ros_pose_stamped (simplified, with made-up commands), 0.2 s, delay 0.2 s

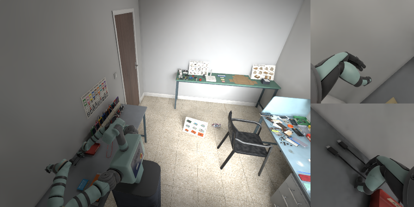R 640 -134 778, 0 9 -100, 100 -4 0, 8, tips 14 25 90, 15 54 91, 5 36 63. L 496 242 1144, 34 -1 -94, -94 0 -34, 28, tips 13 -19 104, 17 -60 106, 4 -60 105. Base. Camera -361 707 2147, 18 -81 -55, -98 -21 -1
right_pose: {position: {x: 0.6400, y: -0.1342, z: 0.7778}, orientation: {x: -0.722, y: -0.691, z: -0.030, w: 0.032}}
right_gripper: {position: 0.0077}
right_thumb: {thumb_x: 0.0144, thumb_y: 0.0247, thumb_z: 0.0901}
right_index: {index_x: 0.0149, index_y: 0.0536, index_z: 0.0912}
right_middle: {middle_x: 0.0048, middle_y: 0.0365, middle_z: 0.0626}
left_pose: {position: {x: 0.4960, y: 0.2416, z: 1.1441}, orientation: {x: -0.697, y: 0.695, z: -0.126, w: 0.120}}
left_gripper: {position: 0.0281}
left_thumb: {thumb_x: 0.0127, thumb_y: -0.0190, thumb_z: 0.1043}
left_index: {index_x: 0.0173, index_y: -0.0596, index_z: 0.1056}
left_middle: {middle_x: 0.0038, middle_y: -0.0598, middle_z: 0.1053}
base: {forward: 0.0000, left: 0.0000, turn_left: 0.000}

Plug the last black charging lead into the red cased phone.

right_pose: {position: {x: 0.6399, y: -0.1347, z: 0.7782}, orientation: {x: -0.722, y: -0.690, z: -0.030, w: 0.032}}
right_gripper: {position: 0.0001}
right_thumb: {thumb_x: 0.0144, thumb_y: 0.0297, thumb_z: 0.0901}
right_index: {index_x: 0.0149, index_y: 0.0476, index_z: 0.0914}
right_middle: {middle_x: 0.0047, middle_y: 0.0365, middle_z: 0.0628}
left_pose: {position: {x: 0.4961, y: 0.2417, z: 1.1440}, orientation: {x: -0.697, y: 0.695, z: -0.126, w: 0.120}}
left_gripper: {position: 0.0282}
left_thumb: {thumb_x: 0.0121, thumb_y: -0.0186, thumb_z: 0.1043}
left_index: {index_x: 0.0173, index_y: -0.0598, index_z: 0.1056}
base: {forward: 0.0000, left: 0.0001, turn_left: 0.000}
